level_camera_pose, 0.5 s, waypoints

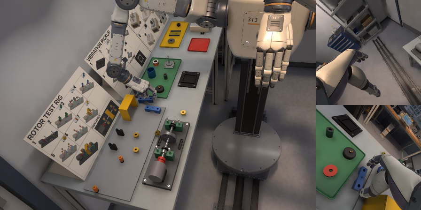R -212 903 915, 1 100 -1, 99 -1 -17, 75, tips 15 2 124, 23 91 125, 7 92 125, -10 41 66, -21 39 60. L 199 462 524, 0 100 0, 30 0 95, 96, tips 15 12 123, 21 -106 124, 4 -106 125, -13 -107 122, -28 -104 102. Base. Camera 948, -12 73 68, 99 16 0
R447726479501600499599499483075t500500500i500500500m500500500r500500500l500500500 L550615381500600500530500595096t500500500i500500500m500500500r500500500l500500500 B500500500

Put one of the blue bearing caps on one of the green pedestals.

R447728481500600500599500488083t500494500i500507500m500506500r500500499
